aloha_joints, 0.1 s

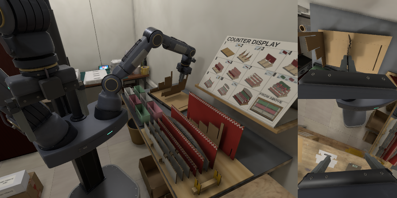R joints -9 11 15 84 -21 94 24, 408 -179 378, 0 0 -100, 0 100 0, 110. L joints 47 32 -34 64 -1 72 1, 207 707 158, -22 1 -98, 93 -30 -21, 3. Torso joints 592. Base. Camera 759 -250 585, -60 64 -47, 74 67 -4
[0.813, 0.552, -0.587, 1.125, -0.015, 1.253, 0.024, 0.03, -0.155, 0.184, 0.262, 1.462, -0.366, 1.644, 0.416, 1.00, 0.592, 0.000, 0.000, 0.000]

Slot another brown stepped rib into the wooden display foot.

[0.816, 0.563, -0.584, 1.151, -0.010, 1.211, 0.030, 0.00, -0.155, 0.184, 0.262, 1.462, -0.366, 1.644, 0.416, 1.00, 0.592, 0.000, 0.000, 0.000]
